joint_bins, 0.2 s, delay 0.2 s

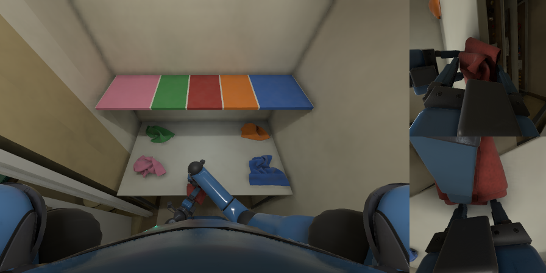R joints -43 5 87 0 -92 -126, 364 46 836, 0 0 -100, 19 98 0, 55. L joints -54 -36 99 -73 -21 -6, 292 54 836, 74 -43 -52, -45 27 -85, 85. Torso joints 781. Base. Head 0 54. Camera 103 0 1697, 58 0 -81, 0 -100 0

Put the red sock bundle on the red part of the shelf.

128 128 129 128 127 128 149 112 128 121 104 113 161 91 128 128 128 128 128 128
